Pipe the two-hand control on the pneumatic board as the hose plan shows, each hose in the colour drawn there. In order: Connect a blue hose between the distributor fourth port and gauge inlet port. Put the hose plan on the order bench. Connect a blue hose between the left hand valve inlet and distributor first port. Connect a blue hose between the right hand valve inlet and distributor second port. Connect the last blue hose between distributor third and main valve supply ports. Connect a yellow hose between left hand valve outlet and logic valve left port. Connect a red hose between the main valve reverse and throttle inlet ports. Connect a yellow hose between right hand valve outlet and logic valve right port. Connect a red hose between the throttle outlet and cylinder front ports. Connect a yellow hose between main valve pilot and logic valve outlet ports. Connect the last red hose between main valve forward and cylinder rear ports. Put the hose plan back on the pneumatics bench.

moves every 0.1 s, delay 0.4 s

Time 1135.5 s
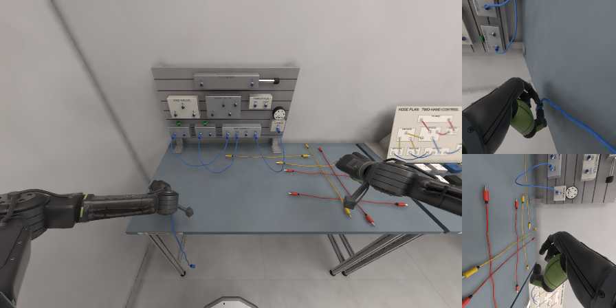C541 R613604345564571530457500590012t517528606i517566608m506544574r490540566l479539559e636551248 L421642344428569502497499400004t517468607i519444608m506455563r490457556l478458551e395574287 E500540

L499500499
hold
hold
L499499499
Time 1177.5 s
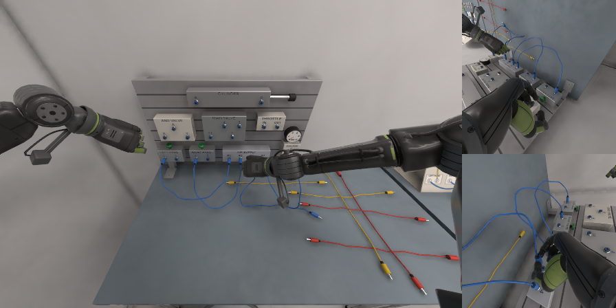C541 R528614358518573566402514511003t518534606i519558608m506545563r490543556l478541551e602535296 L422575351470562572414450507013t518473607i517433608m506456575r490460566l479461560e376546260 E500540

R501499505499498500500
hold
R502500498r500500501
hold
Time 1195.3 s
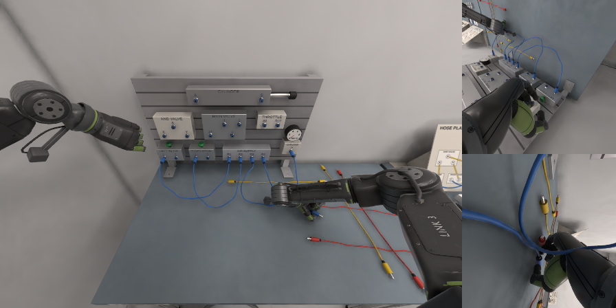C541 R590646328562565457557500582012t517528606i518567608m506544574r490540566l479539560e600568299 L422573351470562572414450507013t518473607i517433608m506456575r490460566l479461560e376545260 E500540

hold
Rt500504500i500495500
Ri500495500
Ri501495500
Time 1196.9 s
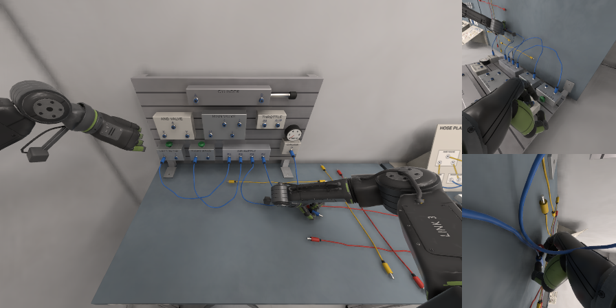C541 R590646328562565457557500582002t517533606i518558608m506544570r490540562l479539556e600568299 L422573351470562572414450507013t518473607i517433608m506456575r490460566l479461560e376545260 E500540

R501491499t500504498i501495497m500500497
R500490499m500501498l500501499
R500492499r499501499
Rl500501500
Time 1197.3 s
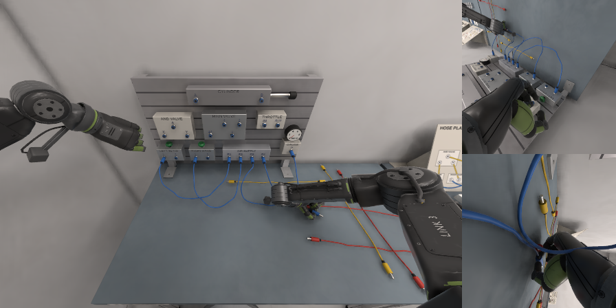C541 R590645328562565457557500582002t518534606i519558608m506544566r491540559l479540553e600568299 L422573351470562572414450507013t518473607i517433608m506456575r490460566l479461560e376545260 E500540

hold
hold
hold
hold
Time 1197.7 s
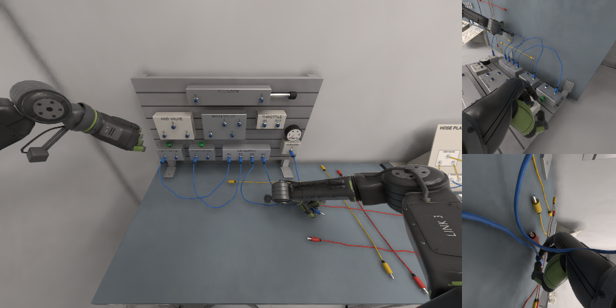C541 R590642328562565457557500582002t518534606i519558608m506545563r490541557l479541552e601566299 L422573351470562572414450507013t518473607i517433608m506456575r490460566l479461560e376545260 E500540

hold
hold
hold
hold
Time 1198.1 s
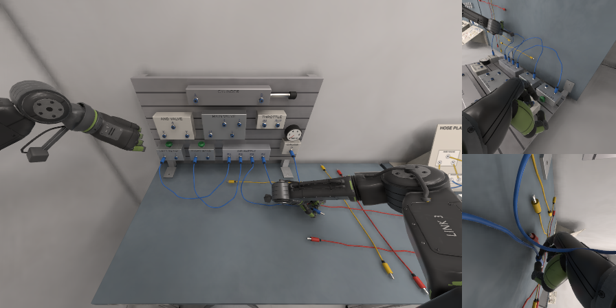C541 R590642328562565457557500582002t518534606i519558608m506545563r490542557l478541552e601566299 L422573351470562572414450507013t518473607i517433608m506456575r490460566l479461560e376545260 E500540

hold
hold
hold
hold
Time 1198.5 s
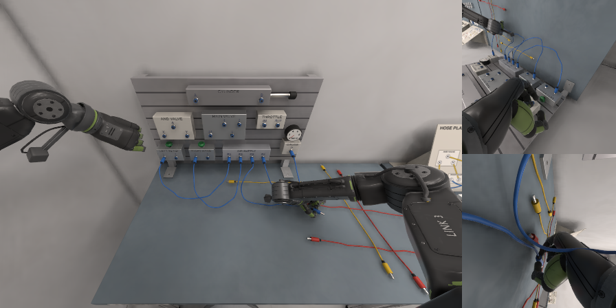C541 R590642328562565457557500582002t518534606i519558608m506545563r490542557l478541552e601566299 L422573351470562572414450507013t518473607i517433608m506456575r490460566l479461560e376545260 E500540

R498497494500498500500
R495495488500496500500
R492492481500494500500
R489490476500492500500
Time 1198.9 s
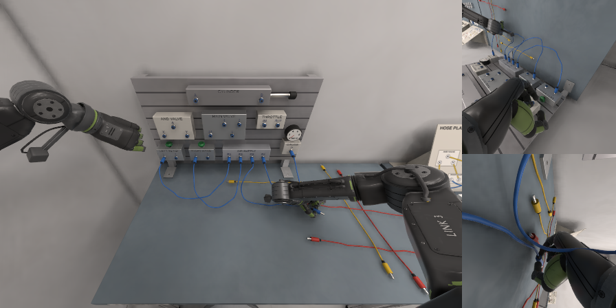C541 R590642328562565457557500582002t518534606i519558608m506545563r490542557l478541552e601566299 L422573351470562572414450507013t518473607i517433608m506456575r490460566l479461560e376545260 E500540

R488489472500490500500
R487489472500490500500i501494497r500501499e500493501
R485488475500489500500t501506498i501493497e492486507
R483486480500489500500t500507497i501492496l500500499e486482511
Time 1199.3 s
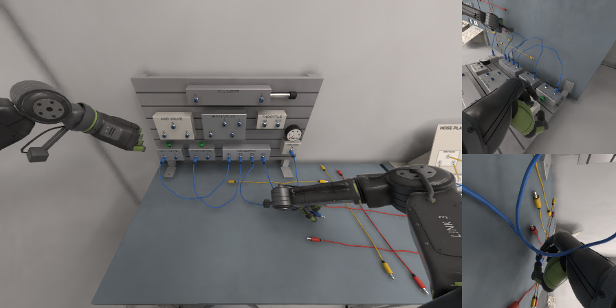C541 R587640323565565461551500586002t518534606i519558608m506545563r490542557l478541552e602565298 L422573351470562572414450507013t518473607i517433608m506456575r490460566l479461560e376545260 E500540

R481484487499488500500t501508497r500501499
R480483493498487500500t501509496i502491495e486485509
R479482496498487501500t501508497
R479482497499487501500t500505498i501494497m500501499e486483508 Le500499500
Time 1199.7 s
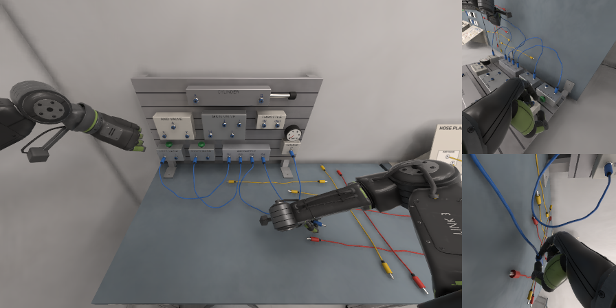C541 R582636314570565471538500592002t518534606i519558608m506545563r490542557l478541552e602562299 L422573351470562572414450507013t518473607i517433608m506456575r490460566l479461560e376545260 E500540

R479483497499487501500t501504498i501495497
R479482497498486501500m500500501e483479507
R479482497498486501500m500499501l500500501e481474507
R480483497499487501500t500504498
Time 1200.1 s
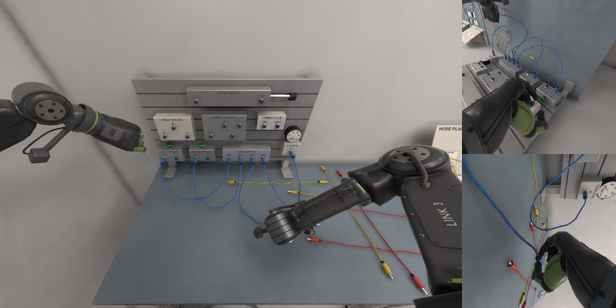C541 R572629310574566486518502598002t517534606i519558608m506545563r490543556l478541551e596556302 L422574351470562572414450507013t518473607i517433608m506456575r490460566l479461560e376545260 E500540

R480483496499487501500
R480482497499486501500e494490501
R481483502499486501500
R482485508498486501500
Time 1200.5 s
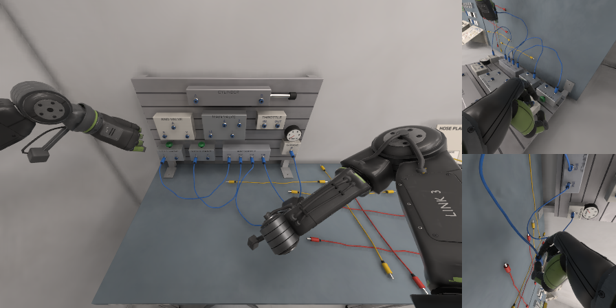C541 R563621310575566500497504600002t518534606i519558608m506545564r490543556l478541551e589547306 L422573351470562572414450507013t518473607i517433608m506456575r490460566l479461560e376545260 E500540

R482485511499486500500
R482486511499486500500
R482486511499486500500
R483485511499487501500
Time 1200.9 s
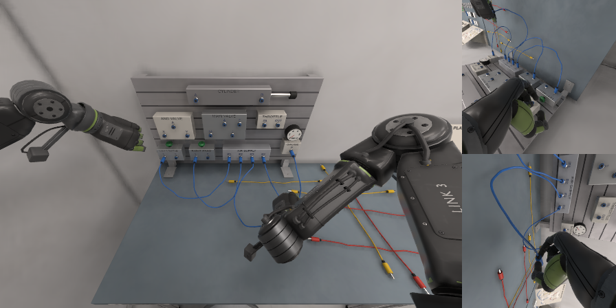C541 R554613311573567514476505597002t518534606i519558608m506545564r490543556l478541551e585541306 L422573351470562572414450507013t518473607i517433608m506456575r490460566l479461560e376545260 E500540

R483485511499487501500e503482494
R483486511499486501500r500500501
R483486511499486500500
R483485511499486500500t501505498
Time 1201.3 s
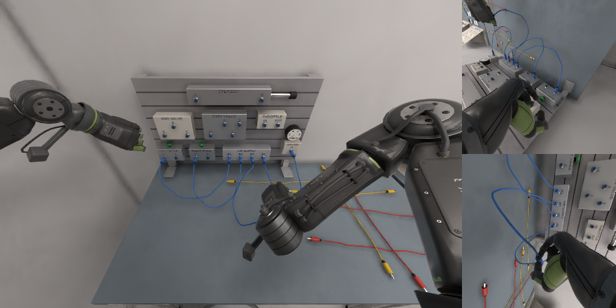C541 R547608316569567526459507591002t518534606i519558608m506545564r490543556l478541551e585534305 L422573351470562572414450507013t518473607i517433608m506456575r490460566l479461560e376545260 E500540

R482484511499486501500t500504498
R483485511499486501500t501505498i501494497r500500499
R483485511499486501500t501506497i501493496l501500499
R484485512499486500500t501507497i501492496
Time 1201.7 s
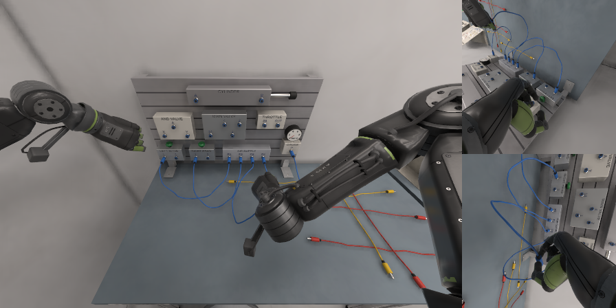C541 R538602322562568539440509579002t518534606i519558608m506545564r490543557l478541552e586528302 L422573351470562572414450507013t518473607i517433608m506456575r490460566l479461560e376545260 E500540

R484486513499486500500t501508496i501491495m500501499e506491493
R484488515499486500500t501509496
R484490517499486500500i502490495
R484491519499486500500
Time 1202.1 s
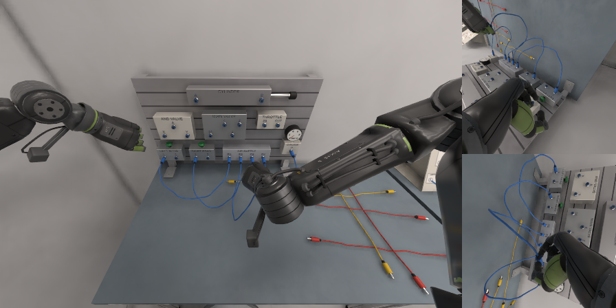C541 R529596328552569550425510565002t518534606i519558608m506545564r490543556l478541551e589524299 L422573351470562572414450507013t518473607i517433608m506456575r490460566l479461560e376545260 E500540

R485491520499486500500t501510495
R485491521499486500500
R485491520500486500500
R485490520500486500500e497495499
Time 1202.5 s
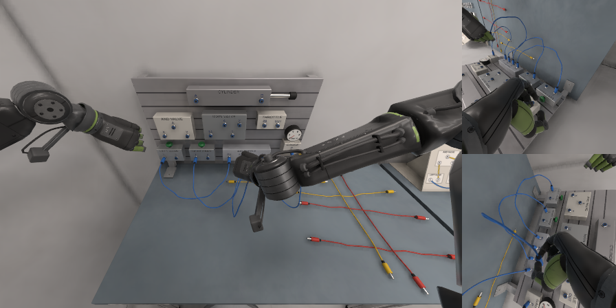C541 R522591336542570559413512548002t518534606i519557608m506546563r490543556l478541551e591521297 L422573351470562572414450507013t518473607i517433608m506456575r490460566l479461560e376545260 E500540

R485490520499486500500
R485490520499486500500
R487494522499486500500
R491496525499487500500
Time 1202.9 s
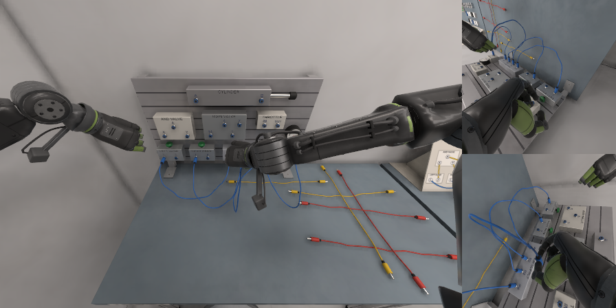C541 R515588344531570564406513531002t517534606i520557609m506546563r490543556l478541551e592521296 L422573351470562572414450507013t518473607i517433608m506456575r490460566l479461560e376545260 E500540

R495498525500489500500
R497498524500490500500
R499499518500492500500
R499498512500495501500e495502502
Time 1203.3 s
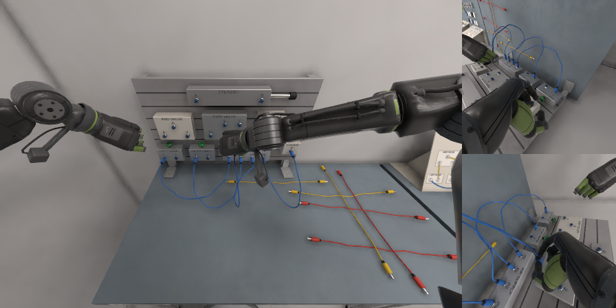C541 R508585354518571568402514511002t517534606i520557609m506546563r490543556l478541551e589518296 L422573351470562572414450507013t518473607i517433608m506456575r490460566l479461560e376545260 E500540

R500499505500497501500t502508497i500491495
Rt502505498i500494496
R502499499501500500500t502504499i500495497
Rt501504498
